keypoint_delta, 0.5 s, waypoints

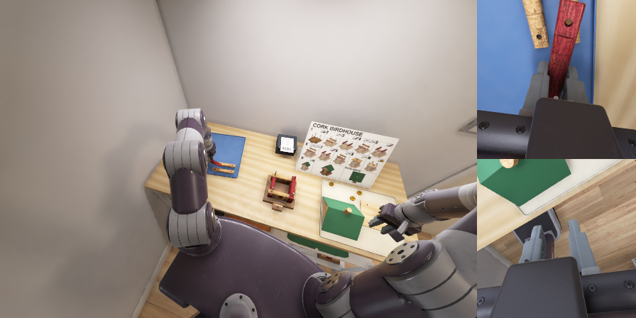R 516 658 159, 0 100 0, 79 0 -61, 30. L -171 820 574, -1 100 1, -49 0 -87, 21. Base. Head 26 55. Camera 894, 0 82 58, 100 0 0

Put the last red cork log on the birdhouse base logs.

R500500500 L653458439490501517515500478 B500500500
